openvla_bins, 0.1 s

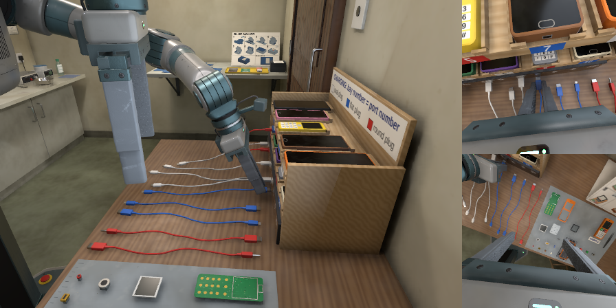R -123 -9 382, 0 89 45, 18 44 -88, 128. L 71 79 695, 42 82 38, -8 45 -89, 15. Camera 416, 0 -89 -45

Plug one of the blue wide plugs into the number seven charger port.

128 128 128 128 128 128 255 128 128 128 128 128 128 0
